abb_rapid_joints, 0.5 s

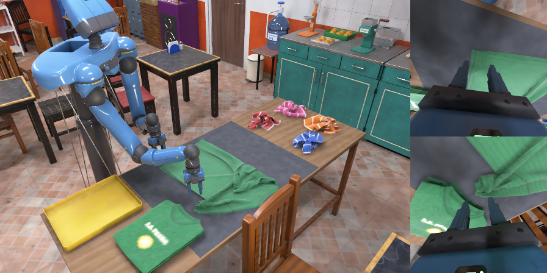R joints 16 32 83 -7 -111 52, 598 -385 913, 5 -13 -99, 94 34 0, 42. L joints -52 6 119 -3 -115 15, 330 -88 894, 14 -10 -98, 58 82 0, 44. Torso joints 657. Base. Camera 875 -1457 1981, -16 81 -56, 98 17 -3
T_ROB_R: MoveAbsJ [15.5,32.0,83.2,-6.7,-110.6,52.0], vmax, fine, tool0;
T_ROB_R: g_MoveTo 42.4;
T_ROB_L: MoveAbsJ [-52.2,5.7,119.0,-3.3,-114.9,15.4], vmax, fine, tool0;
T_ROB_L: g_MoveTo 43.8;
Set_torso [656.8];
Set_base [0.0,0.0,0.0];

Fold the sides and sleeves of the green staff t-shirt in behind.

T_ROB_R: MoveAbsJ [16.3,32.3,82.1,-4.9,-108.8,39.8], vmax, fine, tool0;
T_ROB_R: g_MoveTo 38.4;
T_ROB_L: MoveAbsJ [-52.6,6.0,118.2,-3.6,-114.8,15.6], vmax, fine, tool0;
